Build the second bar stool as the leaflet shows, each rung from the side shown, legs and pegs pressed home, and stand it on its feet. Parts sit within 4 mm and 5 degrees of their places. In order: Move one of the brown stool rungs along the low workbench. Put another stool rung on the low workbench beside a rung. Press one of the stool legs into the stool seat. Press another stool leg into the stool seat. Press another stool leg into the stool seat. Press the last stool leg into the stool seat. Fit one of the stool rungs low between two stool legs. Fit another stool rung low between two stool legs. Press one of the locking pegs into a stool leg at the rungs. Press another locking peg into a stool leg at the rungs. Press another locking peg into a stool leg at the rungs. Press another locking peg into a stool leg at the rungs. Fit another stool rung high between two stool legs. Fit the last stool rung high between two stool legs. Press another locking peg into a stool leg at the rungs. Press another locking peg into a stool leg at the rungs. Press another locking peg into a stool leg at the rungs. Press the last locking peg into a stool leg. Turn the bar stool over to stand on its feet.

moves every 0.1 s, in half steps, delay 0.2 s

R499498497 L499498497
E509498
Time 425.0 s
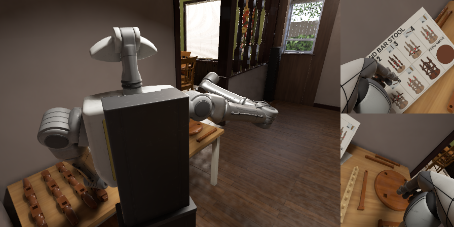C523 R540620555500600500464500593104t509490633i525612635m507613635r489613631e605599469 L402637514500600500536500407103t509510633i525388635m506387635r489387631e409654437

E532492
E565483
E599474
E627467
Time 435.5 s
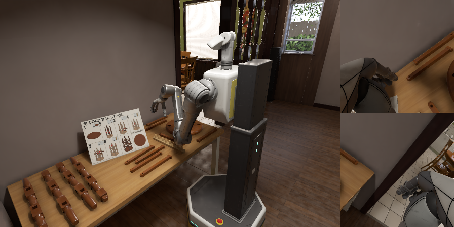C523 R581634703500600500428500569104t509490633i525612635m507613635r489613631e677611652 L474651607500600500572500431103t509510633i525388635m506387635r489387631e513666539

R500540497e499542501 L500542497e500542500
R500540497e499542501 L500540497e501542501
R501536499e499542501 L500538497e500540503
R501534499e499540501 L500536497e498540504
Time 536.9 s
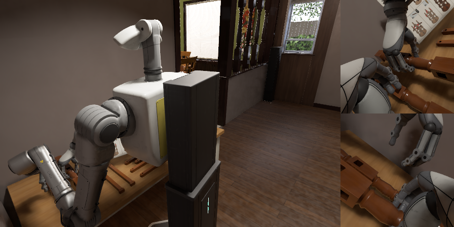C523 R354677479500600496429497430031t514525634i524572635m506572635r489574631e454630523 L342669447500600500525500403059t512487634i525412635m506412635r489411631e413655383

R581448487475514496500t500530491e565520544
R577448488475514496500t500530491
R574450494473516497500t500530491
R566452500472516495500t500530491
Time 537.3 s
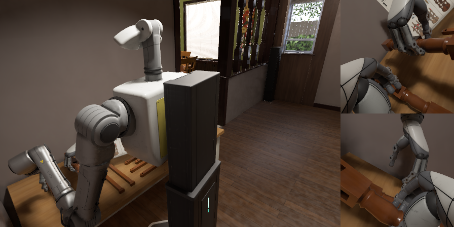C523 R367667476500598482423489437031t514525634i524572635m506572635r489574631e469635532 L342669447500600500525500403059t512487634i525412635m506412635r489411631e413655383

R556460503472518495500t500530491
R542464505471518496500t500530491m500492498
R535466507471518496500t500530491
R532464507471516496500t500530491
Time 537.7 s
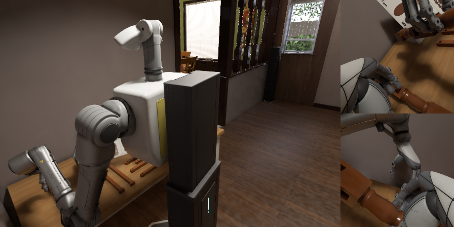C523 R380658475498593464415480451031t514525634i524572635m506572635r489574631e483641533 L342669447500600500525500403059t512487634i525412635m506412635r489411631e413655383

R532466507473516497500t499530491m500492497
R535466507473518497500t499530491i499485496
R534464510473518497500t499530491
R535462512472518498500t499530491
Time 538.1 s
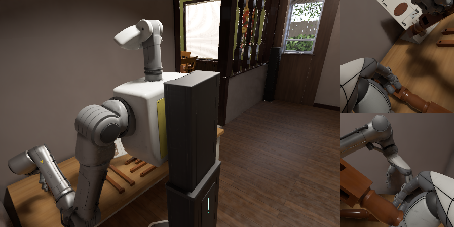C523 R386651476495584446410473467031t514525634i524572635m507572635r489574631e493645532 L342669447500600500525500403059t512487634i525412635m506412635r489411631e413655383

R536464509472518498500t499530490
R537466511472518498500t499530490
R536470516473516497500t499530490
R536474526473516497500t499530490
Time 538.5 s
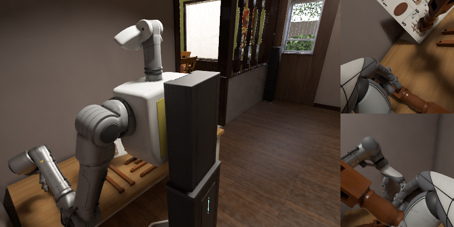C523 R393643478487570430406469487031t514525634i525571635m507572635r489574631e505649528 L342669447500600500525500403059t512487634i525412635m506412635r489411631e413655383

R536474534473518497500t499530490e556510478
R537474542471518496500t499530491
R538474551472518498500t499530491
R540478560473518497500t499530491
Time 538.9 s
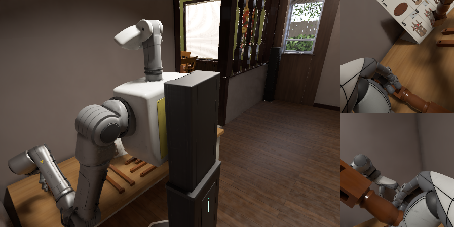C523 R399637483479558421404471503031t514525634i525572635m507572635r489574631e517651524 L342669447499600500525500403059t512487634i525412635m506412635r489411631e413655383

R539476566473518497500t499530490
R539478570472516498500t499530490
R537478574472516498500t499530490e552492500
R537480577473518497500t498530490e547492497
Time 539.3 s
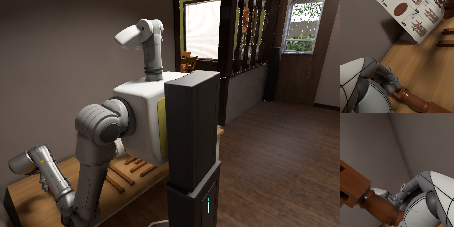C523 R407632496469542414406475522031t514525634i525571635m507572635r489574631e530650524 L342669447499600500525500403059t512487634i525412635m506412635r489411631e413655383

R537480581473518497500t498530491e545490498
R537480584473516497500t498530491
R537480587473516497500t498530491
R538482586474518498500t498530490
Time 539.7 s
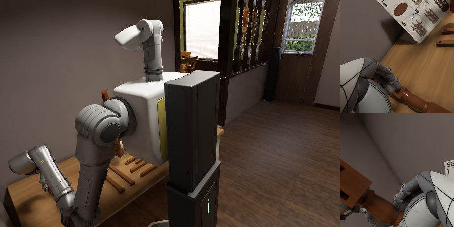C523 R415627514458523412409484539031t514525634i525571635m507572635r489574631e540647524 L342669447499600500525500403059t512487634i525412635m506412635r489411631e413655383

R541482583474518498500t498530490
R540484577476516497500t498530490
R531484569479514498500t498530491
R522488553482510498500t498530491
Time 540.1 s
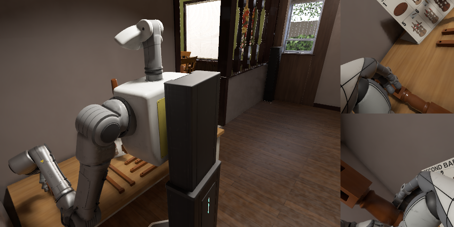C523 R422624531449510415414492551031t514525634i525572635m507572635r489574631e548644524 L342669447499600500525500403059t512487634i525412635m506412635r489411631e413655383

R516490540487508499500t498530491
R510492525493506500500t498530491
Rt498530491
R502496499t498530490
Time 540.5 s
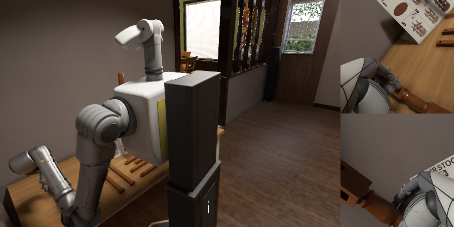C523 R426621542442501418418500558031t514525634i525571635m507572635r489574631e550643524 L342669447499600500525500403059t512487634i525412635m506412635r489411631e413655383

Rt498530490
Rt498530491
Rt498530491
Rt498530491
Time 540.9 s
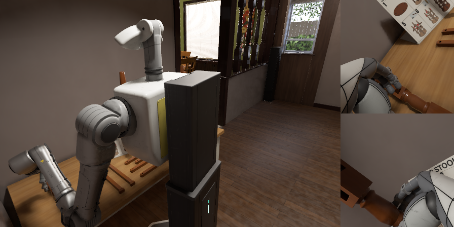C523 R426621542442500419419500558031t514525634i525572635m507572635r489574631e550643524 L342669447499600500525500403059t512487634i525412635m506412635r489411631e413655383

Rt497530491
Rt497530491
R499498496t497530491
Rt497530491
Rt497530491
Rt497530491
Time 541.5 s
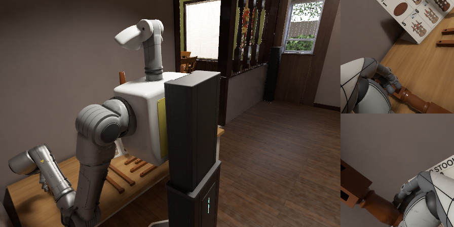C523 R426621542442500419419500558031t514525634i525571635m507572635r489574631e550643524 L342669447499600500525500403059t512487634i525412635m506412635r489411631e413655383

Rt497530491
Rt497530491
Rt497530491 L501504504500508500500
Rt497530491 L497516517496524501500e475492510
Rt497530491 L494532533493546500500e452482519
Rt497530491m500493498 L491542546492566499500e434472527
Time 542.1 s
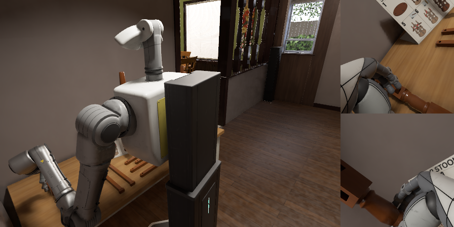C523 R426621542442500419419500558031t514525634i525571635m507572635r489574631e550643524 L342670448499600500521500402059t512487634i525412635m506412635r489411631e411654384

Rt497530491 L487546548492580499500e417462531
Rt497530491 L485540542497584500500e414454534
Rt497530490 L483532531503580498500e418450533
Rt497530490 L483520521508570494500
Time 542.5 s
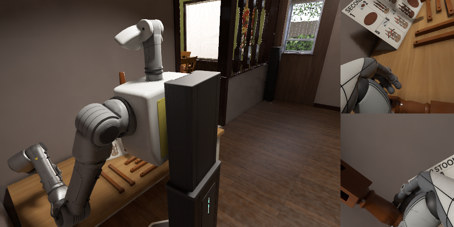C523 R426621542442500419419500558031t514525634i525572635m507572635r489574631e550643524 L339680458498600494465493407059t512487634i525412635m506412635r489411631e396647390

Rt497530490 L486510512510554493500
Rt497529490 L490502507508534497500
Rt496529491i499485495 L497500502504516499500
Rt496529491m499492497
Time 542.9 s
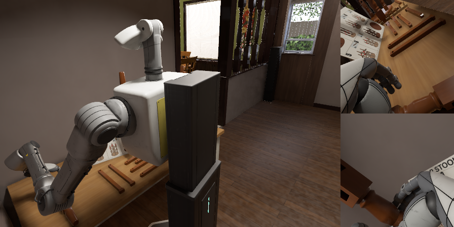C523 R426621542442500419419500558031t514525634i525572635m507572635r489574631e550643524 L336684461500600499432499427059t512487634i525412635m506412635r489411631e384639395

Rt496529491
Rt496529491
Rt496529491i498486496
Rt496529491 L500504500
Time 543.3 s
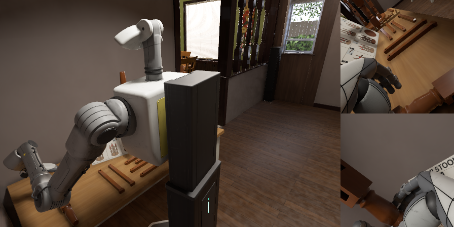C523 R426621542442500419419500558031t514525634i525571635m507572635r489574631e550643524 L336684462500600500429500429059t512487634i525412635m506412635r489411631e384638395

Rt496529491 L500512500
Rt496529491 L502520499
Rt496529491 L500526497
Rt496529491 L502532496
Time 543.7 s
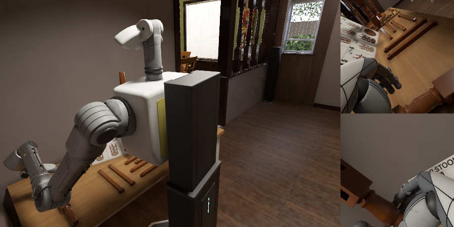C523 R426621542442500419419500558031t514525634i525572635m506572635r489574631e550643524 L336686462500600500429500429059t512487634i525412635m506412635r489411631e384638396

Rt496529491 L502538496
Rt496529491 L503536498
Rt496529491 L504530499
Rt496529491 L503522500
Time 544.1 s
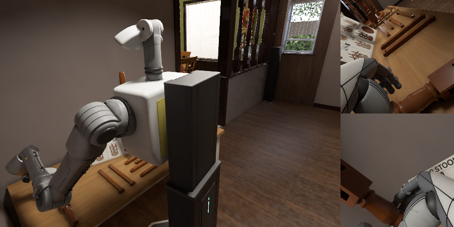C523 R426621542442500419419500558031t514525634i525572635m506572635r489574631e550643524 L336693461500600500429500429059t512487634i525412635m506412635r489411631e384639396

Rt496529491 L502514499
Rt496529491 L499506498
Rt495529491
Rt495529491 L502498499
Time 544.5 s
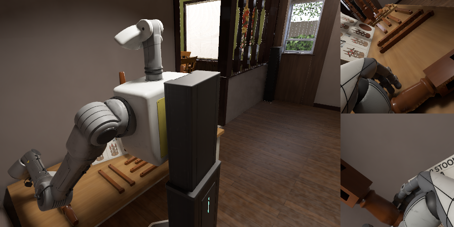C523 R426621542442500419419500558031t514525634i525572635m506572635r489574631e550643524 L336698462500600500429500429059t512487634i525412635m506412635r489411631e385639397

Rt495529491 L502498499
Rt495529491 Lt500498500i499501500r500501500
Rt495529491 Lt501495500i499504500m500504500r500504500
Rt495529491 L502500499t501494500i500505500r500505500
Rt495529491 Li500505500m500504500r500505500
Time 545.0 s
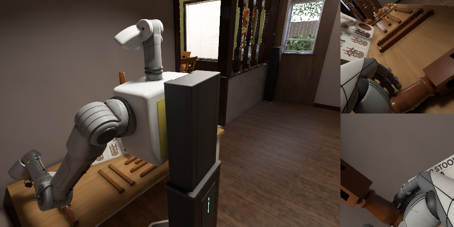C523 R426621542442500419419500558031t514525634i525572635m506572635r489574631e550643524 L336698462500600500429500429054t513484634i525414635m506414635r489414631e385639397

Rt495529491 Lt501496500i500505500m500504500r500505500
Rt495529491 Lt501497501i500505500m500504501r500505500
Rt495529491 Lt500497501i500505500m500504501r500505500
Rt495529491 L500500497t500497500i500505500m500505500r500505500
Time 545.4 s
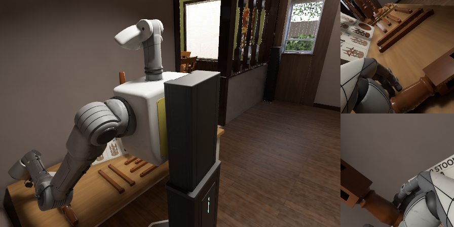C523 R426621542442500419419500558031t514525634i525572635m506572635r489574631e550643524 L336698462500600500429500429043t514480634i525421635m506419635r489420631e385639397

Rt495529491 Lt501496500i500505500m500506500r500505500
Rt495529491 Lt501495500i500505500m500506500r500505500
Rt495529491 Li500505500m500505500r500505500
Rt494529491 Lt500501500i500505500m500506500r499500500
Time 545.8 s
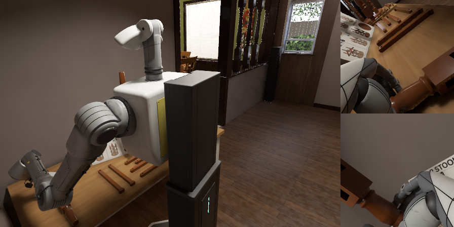C523 R426621542442500419419500558031t514525634i525572635m506572635r489574631e550643524 L336698462500600500429500429034t514477634i525427635m506426636r489425631e385639397

Rt494529491 Li500502500m500506500
Rt494529491 L502498499t500496499m500501499r500501500
Rt494529491 Lt502483497i499507498m500502498
Rt494529491 Lt503472493i499513496m500505497r501503499
Rt494529491 Lt503467490i498516495m500508497r500505499
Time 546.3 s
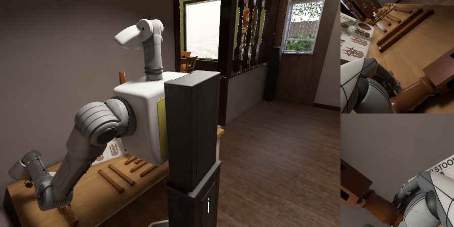C523 R426621542442500419419500558031t514525634i525572635m506572635r489574631e550643524 L336698462500600500429500429031t514476634i525429635m506428635r489426632e385639397

Rt494529491 Lt503469490
Rt494529491 Lt503470490i498517494m500509497r500505499
Rt494529491r499495499 Lt503470490
Rt494529491 Lt503470490r500506498
Rt494529491 Lt503470490
Rt494529491 L502486499t503470490
